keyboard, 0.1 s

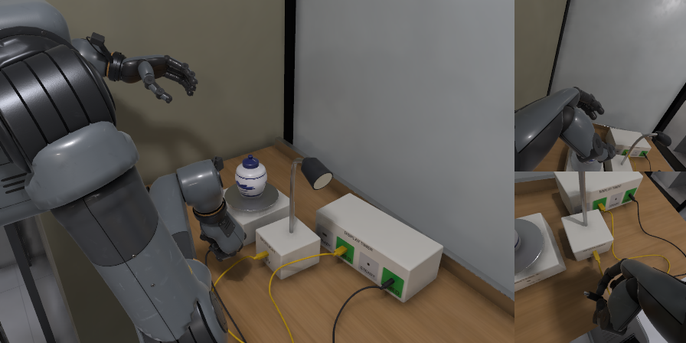R -104 674 805, -43 80 42, 80 55 -24, 0, tips 16 34 108, 25 54 110, 6 45 64, -14 43 57. L -180 385 993, 70 49 -52, -65 14 -75, 57, tips 17 -10 124, 27 -83 125, 6 -84 125, -16 -84 121. Base. Camera 766, -1 52 86, 100 2 0

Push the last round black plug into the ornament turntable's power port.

R> a4 f1 w11 e3 j3
